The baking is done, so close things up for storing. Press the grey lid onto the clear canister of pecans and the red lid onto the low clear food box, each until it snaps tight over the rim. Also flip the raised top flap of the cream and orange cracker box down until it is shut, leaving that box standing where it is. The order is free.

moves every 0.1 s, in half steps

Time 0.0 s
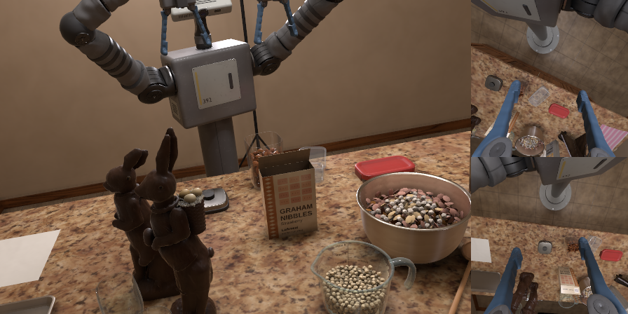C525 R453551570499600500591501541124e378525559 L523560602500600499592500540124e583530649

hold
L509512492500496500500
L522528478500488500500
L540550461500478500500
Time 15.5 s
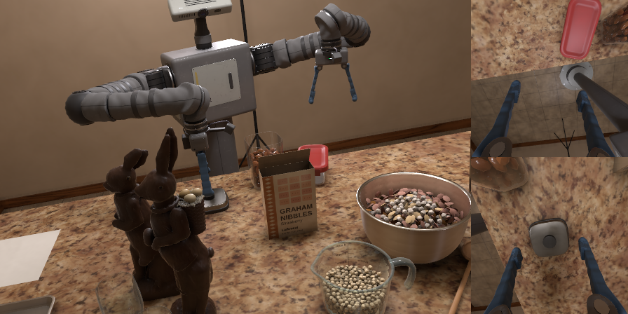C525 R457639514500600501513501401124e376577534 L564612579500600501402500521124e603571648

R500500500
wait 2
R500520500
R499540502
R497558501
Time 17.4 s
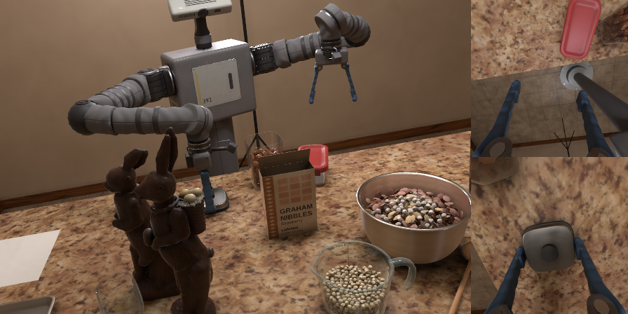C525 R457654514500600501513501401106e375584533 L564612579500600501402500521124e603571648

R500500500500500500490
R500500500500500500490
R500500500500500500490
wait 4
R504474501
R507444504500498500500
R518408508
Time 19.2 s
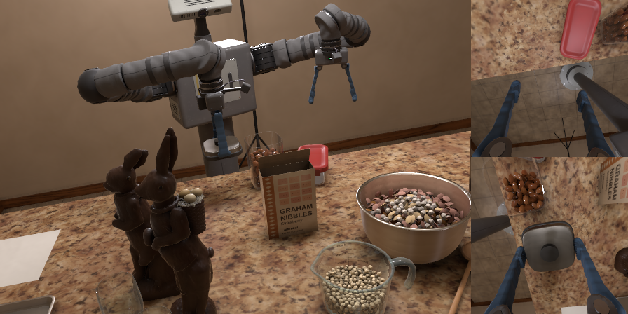C525 R474613523500600501518501402105e391561533 L564612579500600501402500521124e603571648

R620480558
R621496561500496500500
R613502558
R594502552501496498500
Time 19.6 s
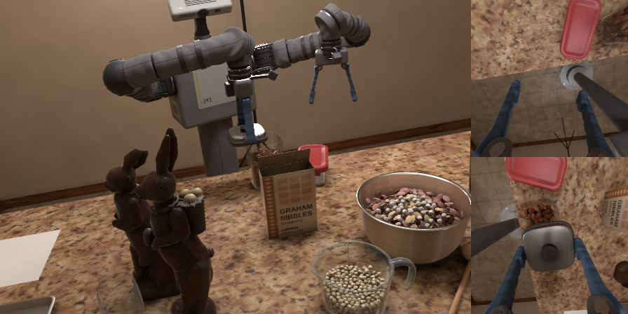C525 R493611533499600501520501402105e411558534 L564612579500600501402500521124e603571648

R571502540
R542500524
hold
hold
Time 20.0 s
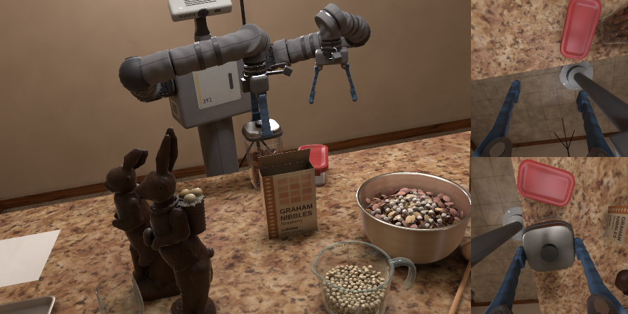C525 R503611538500600501521501402105e420558535 L564612579500600501402500521124e603571648

R502500501
hold
R500500500
R500508500
R500522500
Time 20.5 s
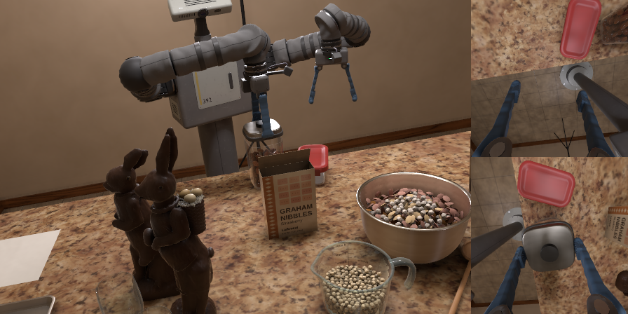C525 R503612538500600501521501402105e420558535 L564612579500600501402500521124e603571648

R500532500
R500536500e501528492
R500534500e501528492
R499534502
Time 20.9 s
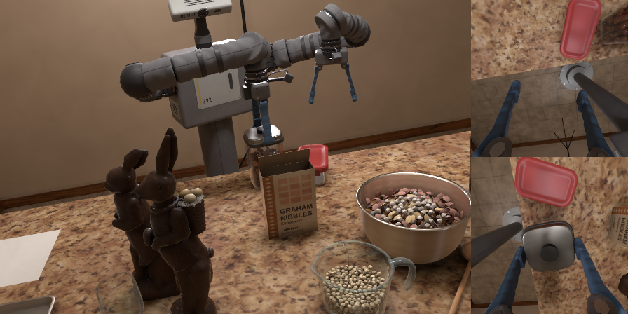C525 R503616538500600501521501402105e420562533 L564612579500600501402500521124e603571648

R499532502
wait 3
R501516498
R501502498
R501490498
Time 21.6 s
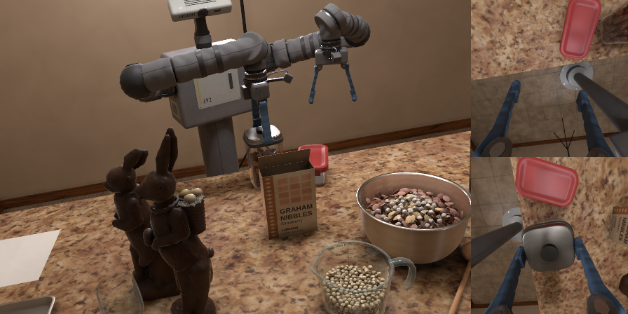C525 R503617538500600501521501402105e419562533 L564612579500600501402500521124e603571648

R500480500
R500478500
hold
hold
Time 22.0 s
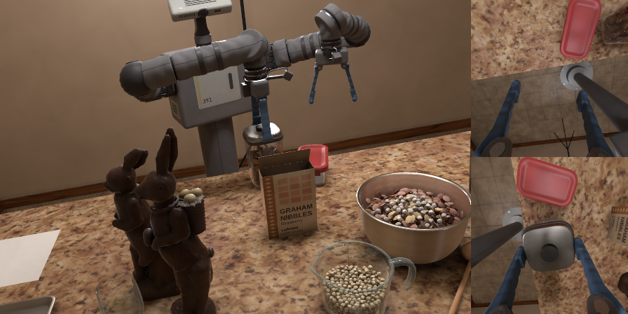C525 R503614538500600501521501402105e419561534 L564612579500600501402500521124e603571648

hold
hold
R500506500
R501516498500500500519
R501518498
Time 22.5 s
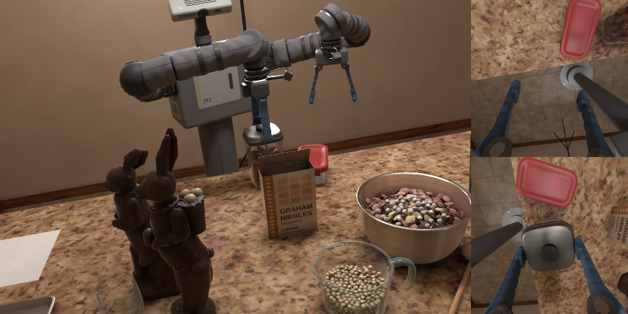C525 R503615538500600501521501402105e419561533 L564612579500600501402500521124e603571648

R501510498
hold
hold
hold
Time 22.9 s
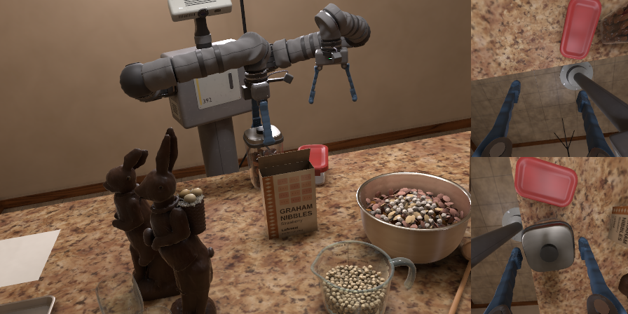C525 R503617538500600501521501402124e419562533 L564612579500600501402500521124e603571648

hold
R500474500
R502448494
R506430468494502500500
R512432439486504498460
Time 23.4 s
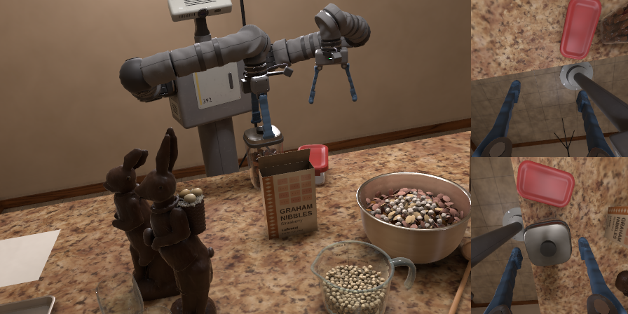C525 R503610537500600500521500402124e420558535 L564612579500600501402500521124e603571648

R516450406478506497460
R519468384474506496460
R522480370470506494460
R524484363470506494460
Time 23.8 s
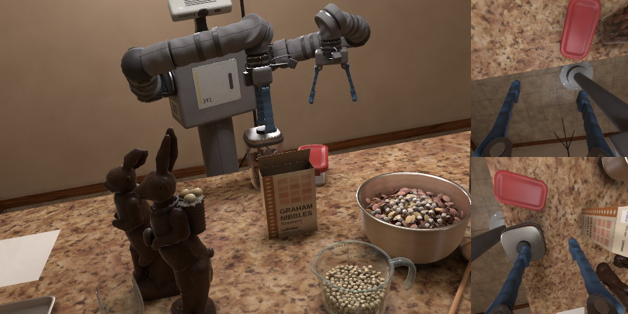C525 R506603520502599488518487402084e422552537 L564612579500600501402500521124e603571648

R523484360468504496460e526504504
R523484360468504496460
R520484363468506496460
R518484373470506494460
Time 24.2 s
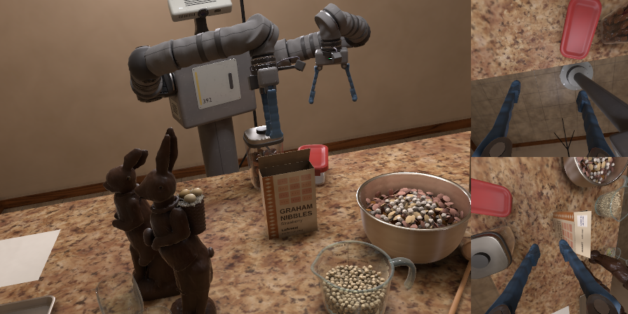C525 R510600497504596471514471405044e427553538 L564612579500600501402500521124e603571648

R513486395474504496460
R512488420480502496460
R506494449486502498460
R504498474492502498467
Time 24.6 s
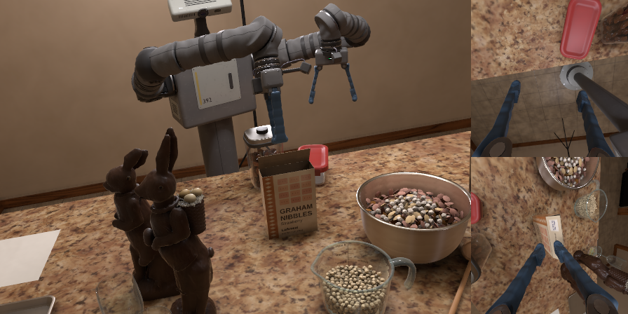C525 R512598482505592460512460409007e431554539 L564612579500600501402500521124e603571648

R502500492
R501500498498500499500
hold
R500500500
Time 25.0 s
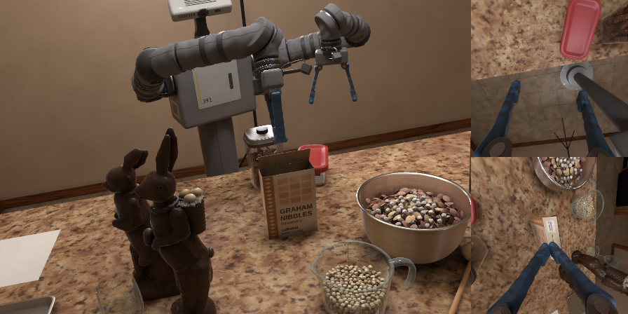C525 R512598481505591459511458410000e431554539 L564612579500600501402500521124e603571648

hold
hold
R504512480
R506522462
R507528452
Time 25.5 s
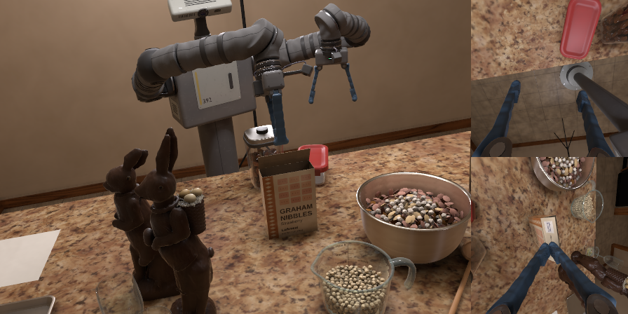C525 R513599479505591459511458410000e433556539 L564612579500600501402500521124e603571648

R505526453
R505522459
R506524464
R506530468
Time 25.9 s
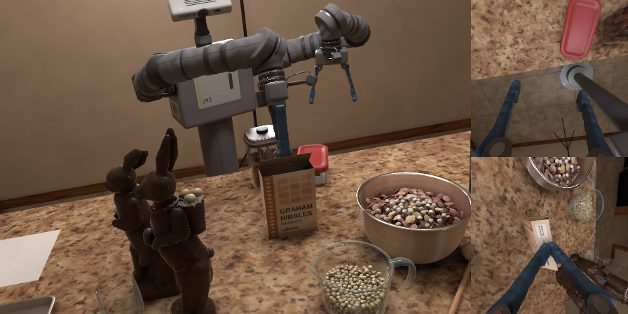C525 R513604472505591459511459410000e437559539 L564612579500600501402500521124e603571648

R504532476
R501536484
R500534487
R500524494
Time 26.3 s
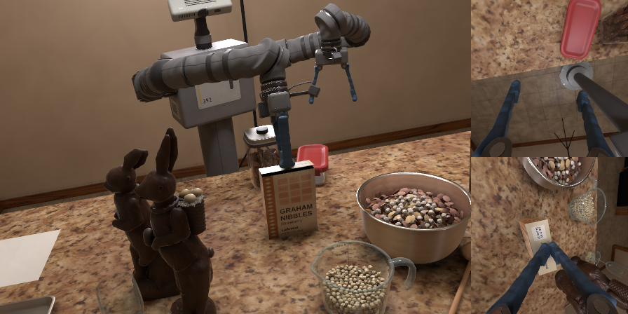C525 R514609468505591459511459410000e439563539 L564612579500600501402500521124e603571648

hold
R500508500
hold
hold
R496484507
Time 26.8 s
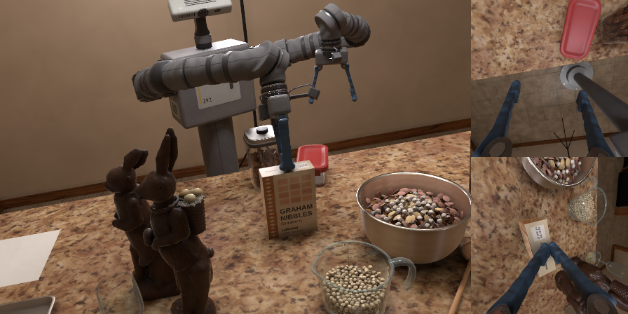C525 R514610468506591458511458410000e439564538 L564612579500600501402500521124e603571648

R489464515502498501540
R473444537506494502540
R459436560510490503540
R444444581513486504540
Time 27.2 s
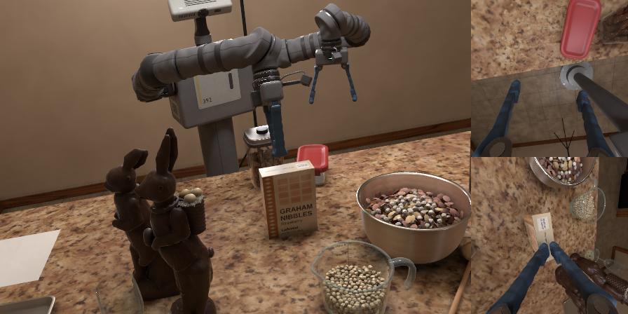C525 R509602474506592461515461409013e433558538 L564612579500600501402500521124e603571648

R436452593515484505540
R432460600516484508540e409462495
R433462602516482508540
R435466596516484508540
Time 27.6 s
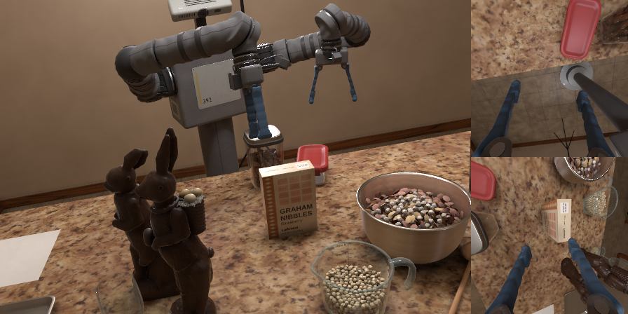C525 R499595490506595469525468409090e418551537 L564612579500600501402500521124e603571648

R439468589517484506540
R448474574515488505526
R460478556513490504500
R476486534
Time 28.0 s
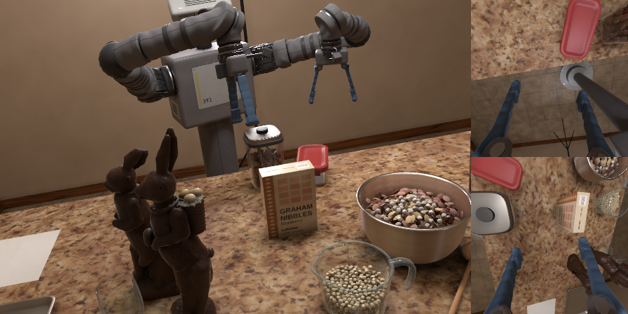C525 R490590502506597476532475409124e407547538 L564612579500600501402500521124e603571648

hold
hold
hold
hold
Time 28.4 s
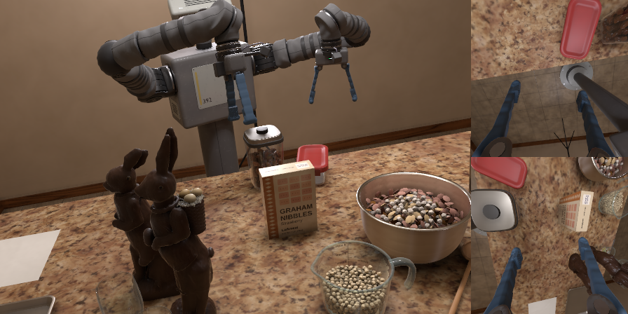C525 R490590503506597478533477408124e406546538 L564612579500600501402500521124e603571648

hold
hold
hold
hold
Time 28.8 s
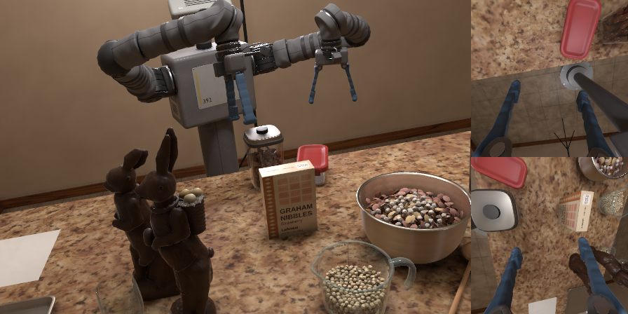C525 R490590503506597478533477408124e406546538 L564612579500600501402500521124e603571648

hold
hold
hold
hold
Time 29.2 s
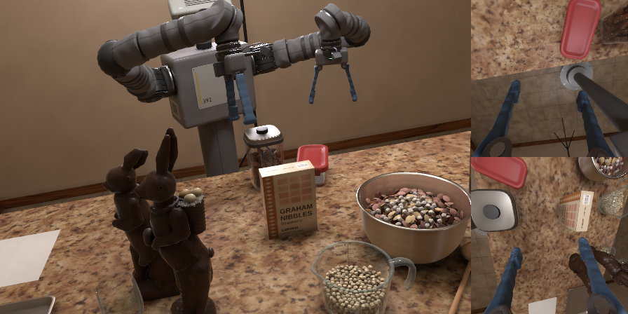C525 R490590503506597478533477408124e406546538 L564612579500600501402500521124e603571648

done
